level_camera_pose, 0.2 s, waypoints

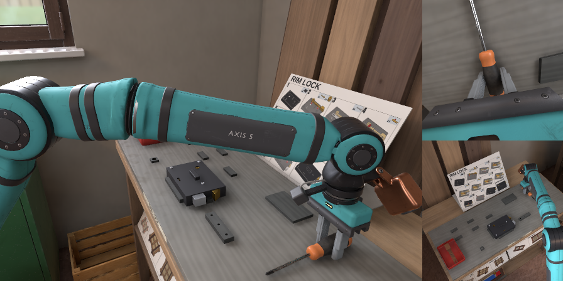R 239 445 474, 0 100 0, -41 0 91, 33. Camera 478, 0 41 91, 100 0 0
R560611369500600500459500591033

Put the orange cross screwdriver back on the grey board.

R560611369500600500459500591000
